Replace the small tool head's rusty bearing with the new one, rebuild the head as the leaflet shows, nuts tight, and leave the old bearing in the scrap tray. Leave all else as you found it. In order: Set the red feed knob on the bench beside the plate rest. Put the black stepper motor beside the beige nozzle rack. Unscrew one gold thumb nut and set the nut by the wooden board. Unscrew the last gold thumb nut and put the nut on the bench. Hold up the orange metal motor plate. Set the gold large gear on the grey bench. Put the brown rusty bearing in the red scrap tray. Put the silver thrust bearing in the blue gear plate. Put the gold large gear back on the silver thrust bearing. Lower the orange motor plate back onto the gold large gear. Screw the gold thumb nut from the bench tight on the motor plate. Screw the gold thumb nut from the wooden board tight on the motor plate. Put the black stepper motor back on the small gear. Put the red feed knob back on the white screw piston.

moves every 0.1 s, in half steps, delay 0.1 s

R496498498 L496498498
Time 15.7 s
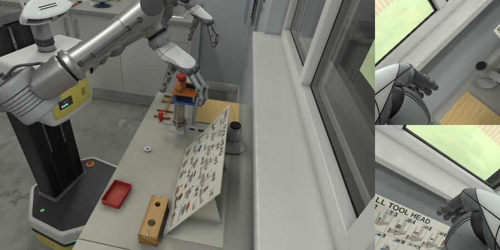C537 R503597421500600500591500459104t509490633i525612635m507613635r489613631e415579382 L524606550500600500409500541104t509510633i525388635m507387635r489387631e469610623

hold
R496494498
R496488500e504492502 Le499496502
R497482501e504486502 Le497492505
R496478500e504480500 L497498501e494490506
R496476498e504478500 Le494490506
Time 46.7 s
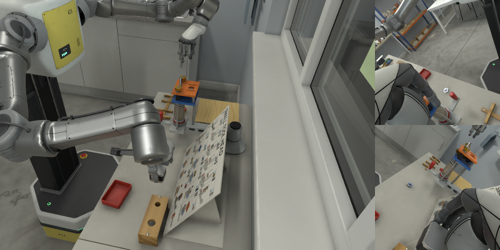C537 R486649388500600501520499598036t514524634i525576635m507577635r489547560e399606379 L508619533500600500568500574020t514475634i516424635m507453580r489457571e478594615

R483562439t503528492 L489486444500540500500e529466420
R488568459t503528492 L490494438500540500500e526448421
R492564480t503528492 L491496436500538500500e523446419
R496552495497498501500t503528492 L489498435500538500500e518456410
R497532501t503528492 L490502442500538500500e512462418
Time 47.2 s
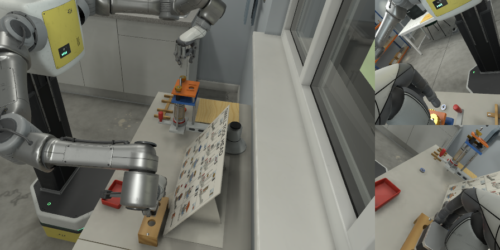C537 R482666374500600501520499598036t514524634i525576635m507576635r489547560e401610381 L506616517500600500589500545020t514475634i516423635m507453580r489457571e485584596

Rt503528492 L491508452499536497500e508462425
Rt503528492 L493516471499530497500e503480443
Rt503528492 L495518488498522499500e504486463
Rt503528492 L496518500500512500500
Rt503528492
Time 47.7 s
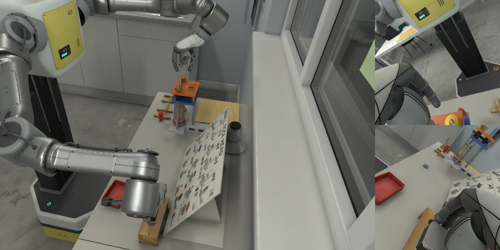C537 R482671373500600500519500598036t514524634i525576635m507576635r489547560e401612381 L504619506500600500598500517020t514475634i516423635m507453580r489457571e487577581

Rt503528492
Rt503528492
Rt503528492
R498496504t503528492
Rt503528492
R499494506t503528492 L497500505
R499494506t503528492
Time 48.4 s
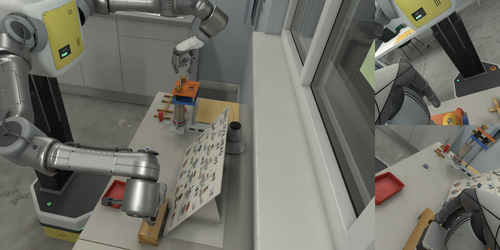C537 R482671373500600500519500598036t514524634i525576635m507577635r489547560e401612382 L504621506500600500599500516020t514475634i516423635m507453580r489457571e487577581

Rt503528492 L497498505
Rt503528492
Rt503528492i499487497
R498496504t502527492m499487495
R498506504t502523494i499489497m499489496 L498510504
R501522503t502520495i499490498m499490497 L497526505500502500500
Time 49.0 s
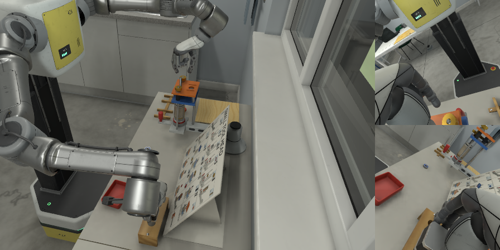C537 R482671374500600500519500598036t514524634i526576635m507577635r489547560e401612382 L504621506500600500599500516020t514475634i516423635m507453580r489457571e487577581

R501532503t501518496i499491498m500491497 L497536505
R501536503499500502500t501517496i499492498m500492497 L498536504t501498500
R498530504t501516497m500492498 L498524504498500499500t501494500i500504500
R496520503t501515497i500493499m499493498 Lt501494500
Rt500507499i500497500m500497499 L497500505t501495500i500505500
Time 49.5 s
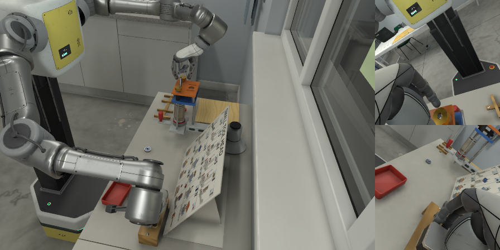C537 R483679374499600500519500598037t514523634i526577635m507577635r489547560e404616384 L504628507500600500599500515018t515473634i516424635m507453580r489457571e487582581

Rt500501500i500501500m501500500 Lt500500499i500505500
R498496504t500499500m500501500 Lt500501500i500505500
Ri500501500 Lt500499500i500501500
Rt500499500i500501500m500501500 Lt500493499i500504499m500500499r500500499
Rt500499500i500502500m500502500 Lt501491498i501507498m500500496r500500497
Rt499495500i500505500m500505500r500499502 Lt501493498i501506498
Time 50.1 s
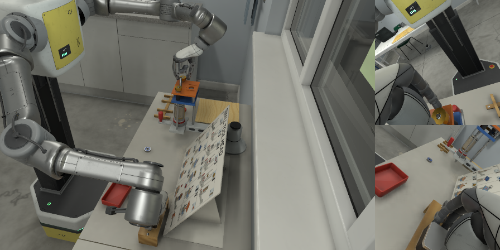C537 R483681374499600500519501598041t514521634i526578636m507578636r489547560e404616385 L504629507500600500599500515013t515470634i517429636m507453580r489457571e487582582

Rt499493500i500508500m500508500r500498505 Lt501493498i501507498m500500496r500500497
Ri500507500m500507500r500499506 Lt500493498m500500497r500500497
Rr500499506 Lt500493499m500500497r500500497
Rr500499506 Lt500493499m500500497r500500497
hold
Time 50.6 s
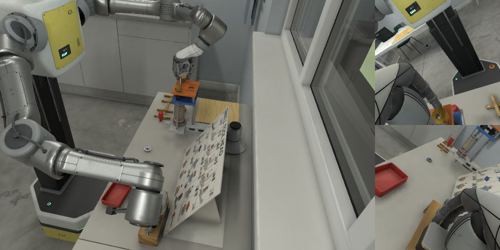C537 R483681374499600500519501598057t513514634i526587636m507587636r489545566e404616385 L504629507500600500599500515012t515469634i517430635m507453574r489457566e487582582

Rr500499503 Lt500493498m500500497r500499498
hold
hold
Lt500493499m500499499r500499499
L496498503500484500500
L496498503500460500500e499498531
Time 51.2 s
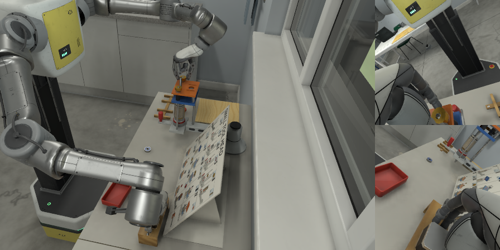C537 R483681374499600500519501598058t513514634i526587636m507588636r489543571e404616385 L504629507500600500599500515012t515469634i517430635m507453570r489455563e487582582

Re512498504 L498498504500430500500t500492498
L498498504498402499500t501491498i501508498r500499499
R498488504 L500498504498388499500t501490497i501509498m500500499
R495478504 L500498504496384500500t501489497i501511497r500499498
R497464501 L500498504496386498500t501488497i501513497m500499498
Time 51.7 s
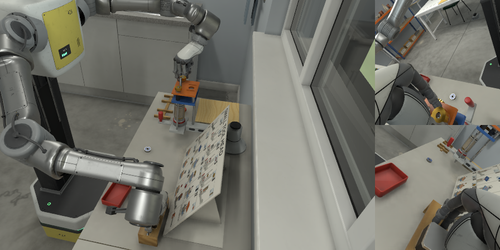C537 R483680374499600500519500598058t513514634i526587636m507588636r489543571e404616384 L504629507501600502568498573011t515468634i517430635m507452570r489454562e485581600

R497458501 L498498504496390498500t501487497i502515496
R499460502 L498498504496392498500t501487497
R499468502e506494501 L496498503496394498500t501487496e486520535
R500478504e509490500 L496498503496392498500t501487496i501514496
R500488504 L498498504496388498500t501487496e505550482
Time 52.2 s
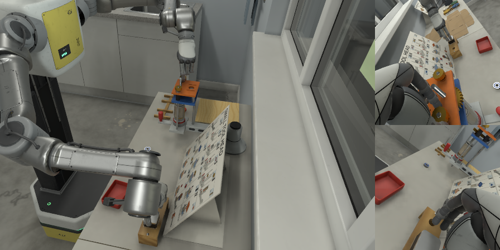C537 R482671374499600499519501598058t513514634i526587636m507588636r489543571e403613382 L504629507500600502477498597011t516467634i518430635m507451568r489453560e479578617

L496498503499384497500t501487496
L497498501499382497500t501487497
L499498502501382498500t501488497e528502409
L499498502501382498500t501487497e529484391
L496498503503384499500t501487496e526446387
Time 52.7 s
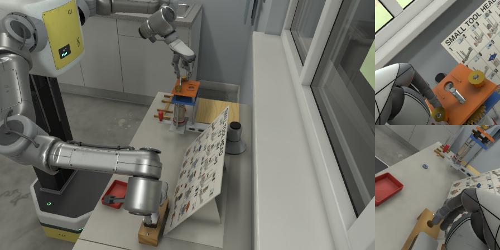C537 R483670374499600500519501598058t513514634i526587636m507588636r489543571e403612382 L504629507499600499405499531011t516467634i517430635m507451568r489453560e483586605

Re509502505 L496498503503384499500t501487496e518410385
L498498504505388498500t501487496e508394387
R496496503 L497496505505402498500t501487496e498402402
L497496505504426500500t500492498i501508498e492424426
L497496505502460501500t500499500i500501500e492452455
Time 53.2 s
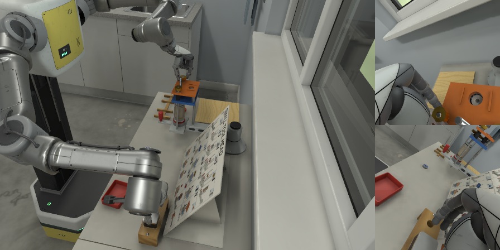C537 R483670374499600500519501598058t513514634i526587636m507588636r489543571e402612382 L504629507500600499422499438011t516467634i517430635m507451568r489453560e486566579

L497496505500486500500t500501500i500499500e494470477
Le496480491
L496496503500510500500i500499500e495474497
L497498501502532501500t500500499i500499500e492462507
L499498502500558500500t500503500i500496500e493466530
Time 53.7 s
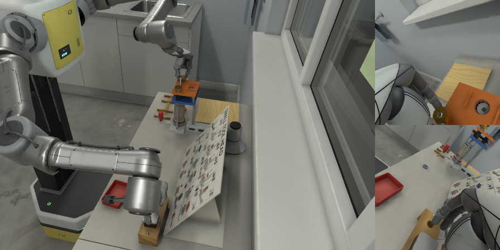C537 R483670374499600500519501598058t513514634i526587636m507588636r489543571e402612382 L504629507500600500433500426014t515470634i517428636m507451568r489453560e485556574

L498498504500588500500t499504500i500496500
L497498505500608500500
L497498505497616501500i499500500m500501505r500502505
L498498504497618501500m500502508r500501506
L498498504497616501500m500502508r500501506
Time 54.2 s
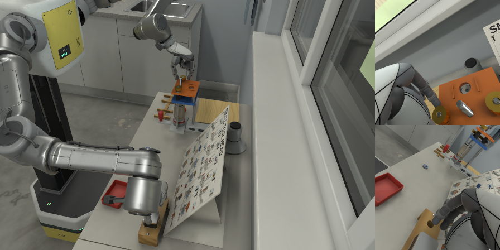C537 R483670374499600500519500598058t513514634i526587636m507588636r489543571e402612382 L504629507499600501400499495019t515473634i517424636m507451569r489454561e483553592

L496498503497618501500m500501507r500501506e477512594
L498498504497618501500m500500505
L500498504496610500500m500500502r500501503e477472542
L501496503495592502500m500499502
L502494501495574502500
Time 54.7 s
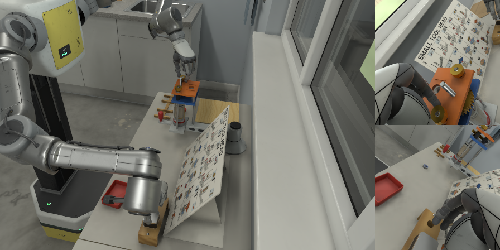C537 R483670374499600500519501598058t513514634i526587636m507588636r489543571e402612382 L504629507500600503444498583018t515474634i516425636m507454579r489456570e478552612

L502494501497566501500r500500501e499474481
L501496503498568499500e513526489
L497496501499572502500e525580495
L496500503499576502500e530606491
L496500503501588503500
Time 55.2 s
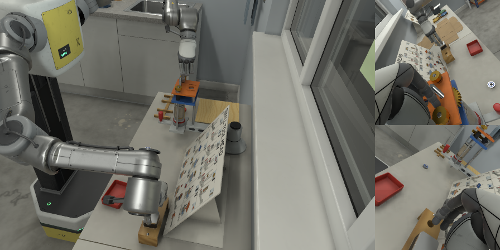C537 R483670374499600500519501598058t513514634i526587636m507588636r489543571e402612382 L505628507501600501506499600018t515474634i516425636m507453580r489456572e478552611

L497498501501604503500
L496496500501614503500
L496498500501616503500e528544383
L496498503504606502500
L496498503504590502500e512504393
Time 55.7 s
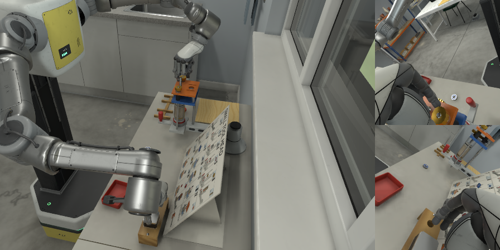C537 R483670374499600500519501598058t513514634i526587636m507588636r489543571e402612382 L504629507501600499583500557018t515474634i516425636m507453580r489456572e485570595

L496498503503558499500
L496498503503526499500
hold
Li500502500
Lt500496500i500505500
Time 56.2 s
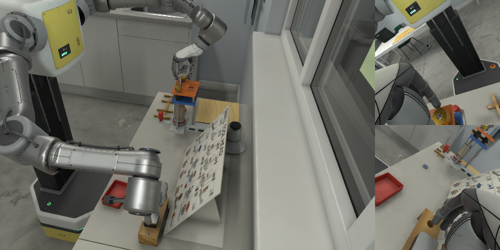C537 R483670374499600500519501598058t513514634i526587636m507588636r489543571e402612382 L504628507500600499599500515018t515474634i516425636m507453580r489456572e487570582

Lt501495500i500506500
Li501506500
L498498504t500501500i501506500
Lt500497500i500505499
Lt501491498i501509497m500500498r500500498
Lt501485496i502514495m500500496r500500497
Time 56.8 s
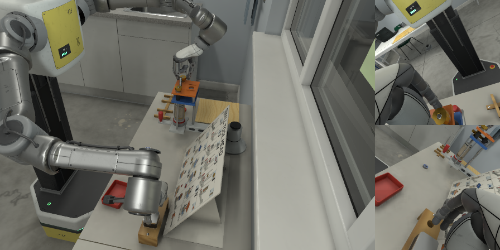C537 R483670374499600500519501598058t513514634i526587636m507588636r489543571e402612382 L504628507500600500599500515012t515471634i516431636m507453580r489456572e487570581

Lt501485496i502514495r500500497
Lt501485496i502515495m500500497r500500497
Lt501486496m500500497r500500497
Lt501486496m500500497r500500497
Lt501486496m500500497r500500497
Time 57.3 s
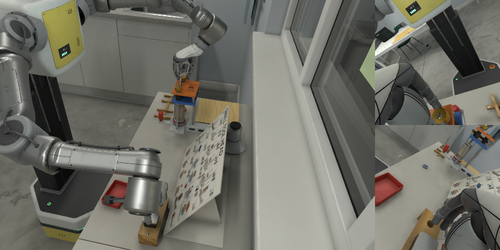C537 R483670374499600500519501598058t513514634i526587636m507588636r489543571e402612382 L504629507500600500599500515011t515469634i516431635m507452575r489456566e487570581

Lt501486496m500500497r500499497
L498498504500484500500t501486496m500500497r500499497
L498498504500460500500t501486496m500500497r500499497e498494529
L498498504498430499500t501486496m500500497
L498498504498404499500t501486496m500499497r500499498e487480588
